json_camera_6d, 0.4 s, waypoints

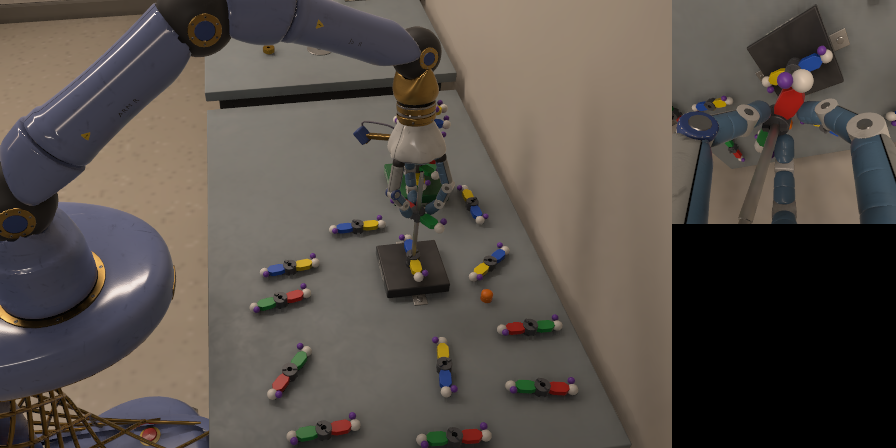R 133 -32 1104, 7 86 51, 78 -36 51, 26, tips 0 -21 147, 18 11 146, -18 11 146. Base. Camera 1675, 0 -72 -69
{"arm": {"position": [0.133, -0.032, 1.104], "rotation": [-0.622, -0.361, 0.695, 0.780, -0.364, 0.509], "gripper": 0.026, "thumb": [0.000, -0.021, 0.147], "index": [0.018, 0.011, 0.146], "middle": [-0.018, 0.011, 0.146]}, "base": [0.000, 0.000, 0.000]}

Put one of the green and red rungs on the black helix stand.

{"arm": {"position": [0.133, -0.032, 1.103], "rotation": [-0.624, -0.365, 0.691, 0.779, -0.360, 0.513], "gripper": 0.036, "thumb": [0.000, -0.027, 0.147], "index": [0.023, 0.014, 0.146], "middle": [-0.024, 0.014, 0.146]}, "base": [0.000, -0.001, 0.000]}
